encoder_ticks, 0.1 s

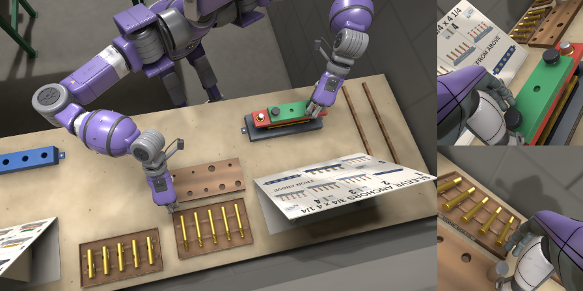R joints 145 82 -105 119 -115 75 -120, 504 -373 82, 0 0 -100, 94 -35 0, 41, tips 15 19 124, 24 75 125, 6 75 125, -10 40 66. L joints 152 60 -108 107 111 -57 -8, 519 173 136, -1 0 -100, -61 79 1, 42, tips 15 -19 124, 23 -75 126, 6 -75 125, -10 -40 66. Torso joints 325. Base. Camera 657 -340 920, -23 21 -95, 56 82 4
3701,2980,856,3397,734,2900,679,41,15,19,124,24,75,125,6,75,125,-10,40,66,3778,2727,821,3262,3310,1402,1952,42,15,-19,124,23,-75,126,6,-75,125,-10,-40,66,325,0,0,2048

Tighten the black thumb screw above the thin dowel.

3703,2980,858,3397,736,2902,678,42,15,19,124,24,75,125,6,75,125,-10,40,65,3803,2730,824,3366,3073,1371,2390,42,15,-18,124,24,-75,126,6,-75,126,-10,-40,66,323,0,0,2048
